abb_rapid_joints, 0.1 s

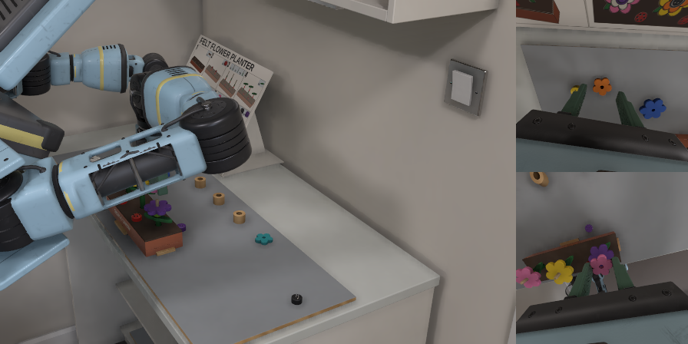R joints 139 29 -98 113 -75 85 -86, 437 -90 146, 0 0 -100, -21 -98 0, 37. L joints 121 28 -96 52 94 -85 3, 673 285 50, 0 0 -100, -35 -94 0, 54. Torso joints 354. Base. Camera -214 -1161 784, 59 68 -44, 76 -65 1
T_ROB_R: MoveAbsJ [138.8,29.4,-98.2,113.0,-75.3,84.8,-86.1], vmax, fine, tool0;
T_ROB_R: g_MoveTo 36.6;
T_ROB_L: MoveAbsJ [120.7,28.0,-96.0,52.0,93.7,-85.2,3.2], vmax, fine, tool0;
T_ROB_L: g_MoveTo 54.1;
Set_torso [354.0];
Set_base [0.0,0.0,0.0];

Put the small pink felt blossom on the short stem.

T_ROB_R: MoveAbsJ [138.1,29.0,-98.5,113.8,-76.3,84.1,-86.8], vmax, fine, tool0;
T_ROB_R: g_MoveTo 32.1;
Set_base [-0.1,0.2,0.0];
